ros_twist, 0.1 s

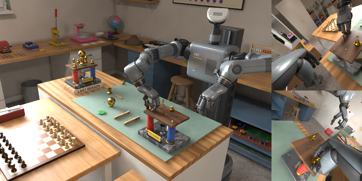R 645 27 176, -1 2 -100, -29 96 2, 19, tips 17 27 124, 25 65 125, 6 62 125, -13 40 67. L 581 312 252, 0 0 -100, -97 26 0, 35, tips 17 -21 123, 26 -72 124, 6 -72 124, -13 -40 66. Base. Camera 1521 832 799, -63 -66 -40, -73 68 2

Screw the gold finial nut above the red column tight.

right_twist: {linear: {x: 0.001, y: -0.004, z: 0.002}, angular: {x: 0.01, y: -0.04, z: -1.56}}
right_gripper: {position: 0.002}
right_thumb: {thumb_x: 0.005, thumb_y: 0.045, thumb_z: -0.019}
right_index: {index_x: -0.001, index_y: -0.022, index_z: -0.010}
right_middle: {middle_x: 0.000, middle_y: -0.023, middle_z: -0.014}
right_ring: {ring_x: 0.000, ring_y: 0.000, ring_z: 0.000}
left_twist: {linear: {x: 0.000, y: 0.000, z: 0.000}, angular: {x: 0.00, y: 0.00, z: 0.00}}
left_gripper: {position: 0.035}
left_thumb: {thumb_x: 0.000, thumb_y: 0.000, thumb_z: 0.000}
left_index: {index_x: 0.000, index_y: 0.000, index_z: 0.000}
left_middle: {middle_x: 0.000, middle_y: 0.000, middle_z: 0.000}
left_ring: {ring_x: 0.000, ring_y: 0.000, ring_z: 0.000}
cmd_vel: {linear: {x: 0.000, y: 0.000}, angular: {z: 0.00}}
